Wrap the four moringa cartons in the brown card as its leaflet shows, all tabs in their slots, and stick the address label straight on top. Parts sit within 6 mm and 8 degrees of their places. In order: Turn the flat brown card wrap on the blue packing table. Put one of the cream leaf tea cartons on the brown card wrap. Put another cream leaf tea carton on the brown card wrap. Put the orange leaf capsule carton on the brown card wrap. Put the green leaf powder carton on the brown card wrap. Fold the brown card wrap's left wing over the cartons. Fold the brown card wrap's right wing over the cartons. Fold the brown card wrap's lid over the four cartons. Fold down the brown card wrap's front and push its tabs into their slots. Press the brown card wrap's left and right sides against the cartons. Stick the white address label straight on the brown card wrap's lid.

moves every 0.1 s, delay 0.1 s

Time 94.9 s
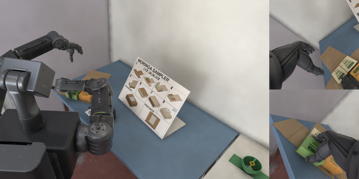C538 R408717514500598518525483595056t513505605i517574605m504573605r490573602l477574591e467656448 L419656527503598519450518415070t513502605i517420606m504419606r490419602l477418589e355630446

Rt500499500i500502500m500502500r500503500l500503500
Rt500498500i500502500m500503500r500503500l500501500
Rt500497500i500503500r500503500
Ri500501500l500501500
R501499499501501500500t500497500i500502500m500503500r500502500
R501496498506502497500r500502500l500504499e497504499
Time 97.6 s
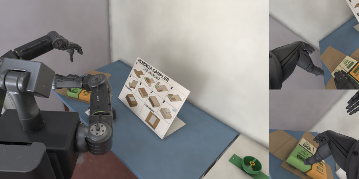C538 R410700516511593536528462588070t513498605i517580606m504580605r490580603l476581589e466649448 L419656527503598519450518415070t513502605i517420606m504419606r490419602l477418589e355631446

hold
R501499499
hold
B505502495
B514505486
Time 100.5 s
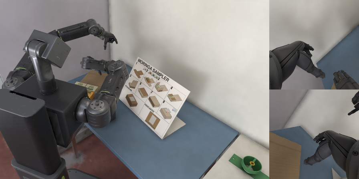C538 R454699561522593530555462575070t513498605i517580606m504580605r490580603l476581589e485649478 L467656569509598517425518436061t512510603i514411604m504462569r491466565l481468567e380631512

Li499500500m501501496r500500495l501499492
Lr500499496l501499497
Rt500499500i500501500m499497500 Lm500500499
Rt499497500i498504500m500482495r500487498l501496502 Ll500500499
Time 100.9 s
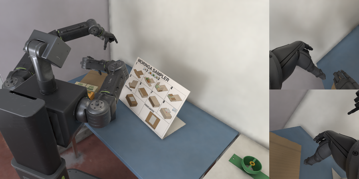C538 R454699561522593530555462575070t513498605i517580606m504580605r490580603l476581589e485649478 L467656569509598517425518436061t512511603i513411604m505464563r492466556l482467551e380631512

Rt500494499i497507499m501462478r500466488l503473502
Rt500493498i496507498m502463464r501457467l506454486
Rt500494499i498504499m498478466r502469458l505459466
Rm500491478r501487467l502480462
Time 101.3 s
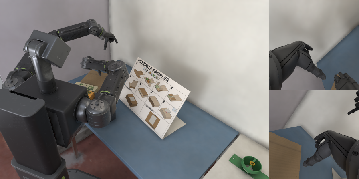C538 R454699561522593530555462575059t513492604i515586605m504541577r491539580l481542585e485649478 L467656569509598517425518436061t512511603i513411604m505463563r492466555l482467550e380631512

Ri498502499m501498494l500497476
Rm501499497
Rr500500498
Rl501500498
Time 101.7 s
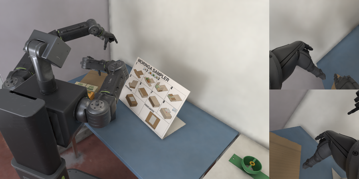C538 R454699561522593530555462575061t513489603i513589604m505537563r491534556l482532553e485649478 L467656569509598517425518436061t512511603i513411604m505463563r492466555l482467550e380631512

hold
hold
Rl500500499
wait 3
R501498496496494504500t500503501i500498501e510489497 L482514498495505499500t500496501i500504501
R503497493492488508500t500505501i500495501e521484495 L463529497490511497500t500492501i500507501
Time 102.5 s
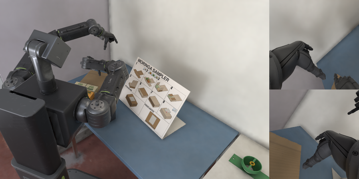C538 R454699561521593530554464576061t513490603i512589604m505537563r491534555l482532551e486648478 L466657569509598515424517437060t513510603i513412604m505463563r492466555l482467550e378631513

R503497491489484511500t500505501 L448540496486515496500t500490498i500510497
R503497490489483512500t500505501i500496501 L443543494485516495500t500493496i500509494
R503496490488482513500t500505501i500495501m500500499l500500499 L443544491486516495500t500492491i500510488
R504496490488482513500t500510502i500490502m500500498r500500498l500500498 L444543489488516496500t500491489i500504494
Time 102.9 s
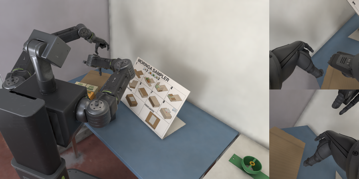C538 R455699558503598520542480589051t513496605i513582605m505537563r491534555l482532551e497644475 L448671567515599497415512448041t513498600i513426598m505463563r492466555l482467550e361643515

R504496490488482513500t500503498i500496496m500500499r501500500l500500499 L444542485492516497500t500495493i500504494
R504497490488482513500t500502495i500498494r500500501 L444541481497516498500t500498498i500501500
R504497490488482513500t500500493i500500493m500500501l501500501 L445540477500515498500t500495501i501507498m500500499r500500499l500500499e453525483
R504498490488482513500t500502494i500498494 L445539473501515499500t500499499i500501498m500500499r500501500
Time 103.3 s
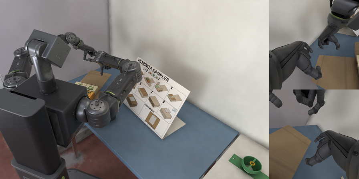C538 R455698554486599505524499597043t513501601i513576601m505537562r492534556l482532550e505645471 L429685562517598489407512464033t513492594i513430594m505463562r492466555l482467550e345654511

R504499490489482513500t500504494i500497495 L446537470502514499500t500497500i500503499
R504499490489482513500t500504499i500497499r500500499 L445536468502513500500t501491498i501508498m500500498r500500498l501499498
R504499490489482513500t500502498i500499498r500500499 L446535467504511500500t500501498i500498499m500500501r500499500l501500501
R503499489489481512500t500504495i500498496 L446534466505510501500m500500501r500500501
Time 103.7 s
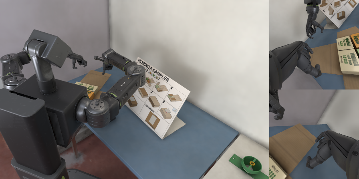C538 R456698551472595488502513599037t513505597i513572597m505537562r491534555l482532550e510649469 L410697553516598490403514479024t513486592i514436592m505463561r492466554l482467549e328660502

R504500486494480510500t500503499i500497499m500500499l500500499 L446533466506510501500
R504501482499479508500t500500498i500499498m500499500l500501500 L445532465507509502500
R505502478504478506500t500501499e517513489 L445532464507509502500
R504503475507478505500t500503500i501496499m500500499l500500499 L449530466507508502500
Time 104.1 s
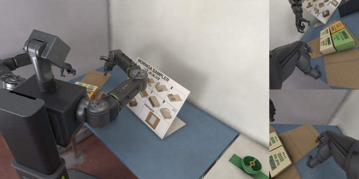C538 R456698545467591477477516596033t513508594i513570594m505536562r491534555l482533550e513655467 L391709543515599497402514490032t513491591i513430591m505463562r492467556l483467550e313661489

R505505474509478504500t500500499i500500498m500501500r500500501l500499500 L464521475504506501500
R505507473509478504500t500501499i500499500 L481511486
R507509472509477505500t500505498i500497499m500500499r500500499l500500499
R508511471509477504500t500500498i500501499m500500501r500501500l500501500
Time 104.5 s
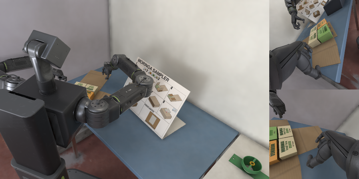C538 R457701536469593478452504588030t513510593i513568593m505537562r491533555l482532550e520660461 L382714538514599500401514495032t513491591i513430591m505463562r492467556l483467550e308660482

R509512469510478502500
R509513468512480499500m500500501r500500501
R510514467514482496500
R511515467515482494500e520507476
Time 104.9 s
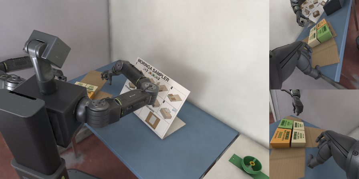C538 R460705526474595485432494573032t513509591i513570592m505537563r492534556l482533550e527665453 L382714538514599500401514495032t513491591i513430591m505463562r492467556l483467550e308660482

R512517466516482494500e520507474
R512517466516482494500e519505474
R512518465516483494500e518508472
R512517467515484494500e516507473
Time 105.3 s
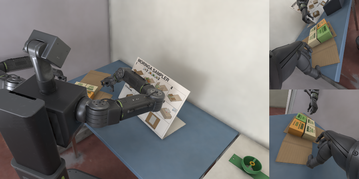C538 R464711515484599499418487556032t513509591i513570592m505537563r492534556l482533550e533667443 L382714538514599500401514495032t513491591i513430591m505463562r492467556l483467550e308659482

R508512476510488496500
R505506487
hold
hold
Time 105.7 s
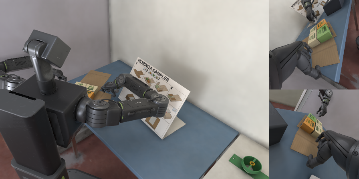C538 R466714510488599506412486546032t513509591i513570592m505537563r492534556l482533550e536669438 L382714538514599500401514495032t513491591i513430591m505463562r492467556l483467550e308659482

R500500499
L500499499
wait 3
L501499500
hold
hold
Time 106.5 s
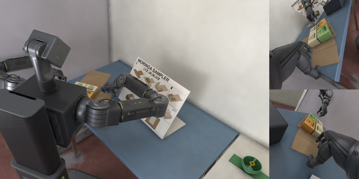C538 R466714510488599506412486546032t513509591i513570592m505537563r492534556l482533550e536669438 L382714538514599500401514495032t513491591i513430591m505463562r492467556l483467550e308660483

hold
hold
R498512500 L502512499
R496524502 L504524499
R495527502 L504527499
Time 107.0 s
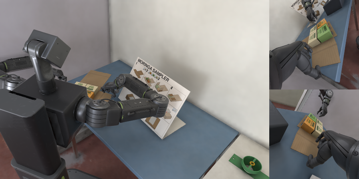C538 R466716510488599506412486546032t513509591i513570592m505537563r492534556l482533550e535670439 L382716538514599500401514496032t513491591i513430591m505463562r492467556l483467550e309661483

R496521501 L504521499
R495512500 L504512497
R495505500 L505505497
R494503501 L507503497
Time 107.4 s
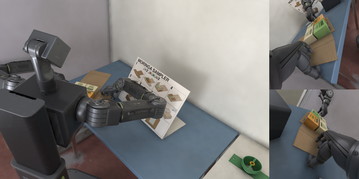C538 R464723511488599506412486546032t512509591i513570592m505537563r492534556l482533550e534673440 L384723538514599500401514495032t512491591i513430591m505463562r492467556l483467550e310662484

R494502502 L507502498t501500500
R495498501 L506498498
R496492500 L505493498t502499500
R496487500 L505487498
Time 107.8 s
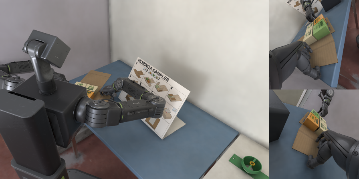C538 R463722511488599506412487546034t513507591i513570592m505537563r492534556l482533550e533673441 L385722537513599500401513496034t511493591i513430591m505463562r492467556l483467550e310663485

R496481500 L505481497500501499500
R492478500t500503499 L508477495e500492502
R489476502t501504499 L512476494500502500500t503496498
R485477503t501505498e495487513 L516477494500503500500
